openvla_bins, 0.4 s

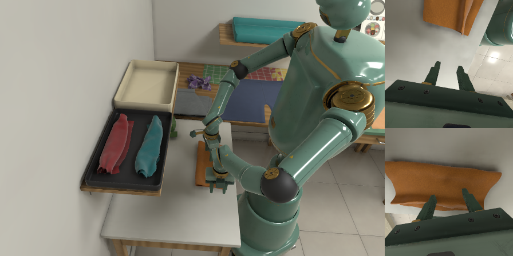R 84 127 1302, -2 75 66, -25 -64 72, 62. L 105 256 1090, -2 73 68, 100 5 -2, 41. Base. Camera 1028, 5 -73 -68

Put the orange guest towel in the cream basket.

119 144 123 131 158 162 145 123 132 119 128 124 132 94 128 128 128
